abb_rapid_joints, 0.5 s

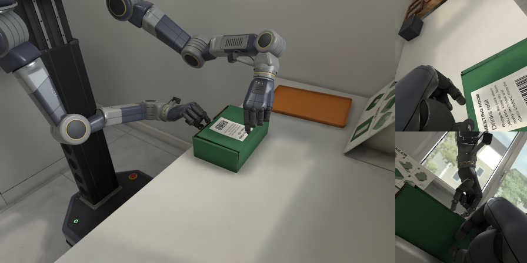R joints -30 24 -60 60 -79 -80 108, 459 153 42, 86 5 -50, 50 4 87, 3, tips 15 34 124, 16 60 126, 6 43 74, -10 40 66, -21 39 60. L joints 17 62 -32 46 63 -88 -67, 625 142 107, 0 0 -100, -24 97 0, 12, tips 15 -28 124, 15 -66 126, 7 -44 74, -10 -40 66, -22 -39 59. Torso joints 531. Base. Camera 915 -484 565, -50 65 -57, 81 59 -4
T_ROB_R: MoveAbsJ [-30.0,23.8,-59.6,60.2,-79.3,-80.1,107.6], vmax, fine, tool0;
T_ROB_R: g_MoveTo 2.9;
T_ROB_R: Set_thumb [15.1,33.8,124.4];
T_ROB_R: Set_index [15.6,60.2,125.8];
T_ROB_R: Set_middle [5.8,43.1,73.9];
T_ROB_R: Set_ring [-10.0,40.3,65.7];
T_ROB_R: Set_little [-21.0,38.9,59.5];
T_ROB_L: MoveAbsJ [16.8,62.0,-31.7,45.7,62.9,-88.2,-67.1], vmax, fine, tool0;
T_ROB_L: g_MoveTo 12.4;
T_ROB_L: Set_thumb [15.0,-27.6,124.3];
T_ROB_L: Set_index [15.5,-66.3,125.8];
T_ROB_L: Set_middle [6.6,-43.6,74.2];
T_ROB_L: Set_ring [-9.8,-40.4,65.8];
T_ROB_L: Set_little [-21.8,-39.1,59.3];
Set_torso [531.3];
Set_base [0.0,0.0,0.0];

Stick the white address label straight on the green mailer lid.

T_ROB_R: MoveAbsJ [-29.6,26.1,-58.8,57.7,-78.3,-77.7,108.7], vmax, fine, tool0;
T_ROB_R: Set_thumb [15.7,33.6,124.5];
T_ROB_R: Set_index [15.6,60.2,124.8];
T_ROB_R: Set_middle [5.7,43.2,74.1];
T_ROB_R: Set_ring [-10.0,40.3,64.9];
T_ROB_R: Set_little [-21.6,38.7,58.9];
T_ROB_L: MoveAbsJ [16.8,61.9,-31.7,45.8,62.9,-88.2,-67.0], vmax, fine, tool0;
T_ROB_L: g_MoveTo 12.7;
T_ROB_L: Set_thumb [15.1,-27.0,124.7];
T_ROB_L: Set_index [15.4,-66.1,125.8];
T_ROB_L: Set_middle [6.5,-43.7,74.4];
T_ROB_L: Set_ring [-9.8,-40.4,65.4];
T_ROB_L: Set_little [-21.6,-38.8,59.4];
